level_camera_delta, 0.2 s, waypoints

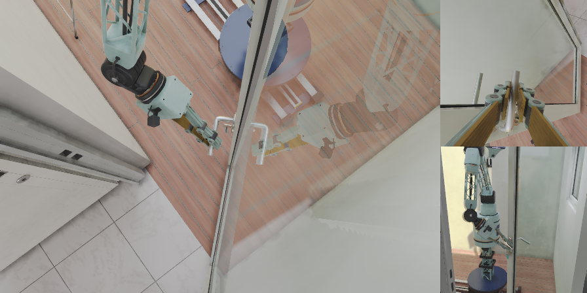R -26 1046 189, 61 67 -43, -69 71 13, 14. Camera 1298, 0 99 16, 100 0 0

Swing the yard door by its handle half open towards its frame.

R487501500498499501486
